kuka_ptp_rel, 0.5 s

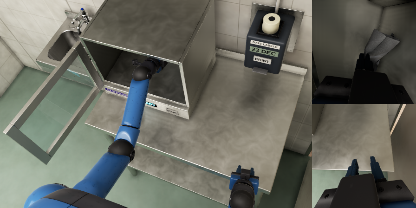R joints -4 -5 134 4 -85 -5, 511 -170 105, 70 12 -71, 17 -99 0, 34. L joints 9 47 61 13 -41 -103, 885 312 215, 93 0 -37, -37 0 -93, 3. Torso joints 639. Camera 77 -229 1325, 41 35 -84, 42 -89 -17

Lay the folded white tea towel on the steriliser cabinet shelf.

L: PTP_REL {A1 0.90, A2 -10.21, A3 18.76, A4 -3.39, A5 -18.20, A6 3.02}
L: GRIP(0.0)
